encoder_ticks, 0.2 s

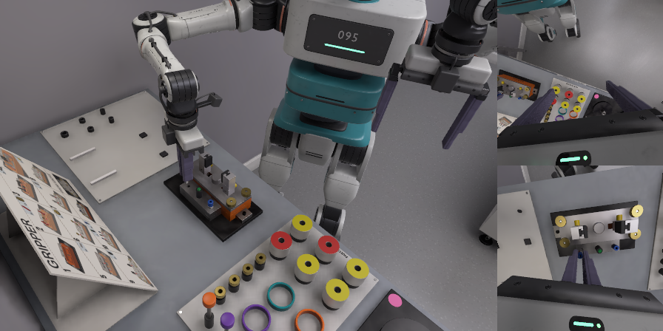R joints 76 56 -74 100 83 -96 87, 467 -300 937, 0 0 -100, 71 71 0, 12. L joints 134 37 -107 99 -54 96 -121, 407 167 1174, 0 0 -100, 0 100 0, 128. Torso joints 388. Base. Camera 1044 -13 1613, -69 -15 -71, -29 95 8
2908,2686,1206,3188,2992,961,3043,12,3576,2469,835,3175,1431,3143,668,128,388,0,0,2048

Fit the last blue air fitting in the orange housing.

2904,2682,1206,3189,2987,968,3044,0,3576,2470,835,3175,1431,3143,668,128,388,0,0,2048
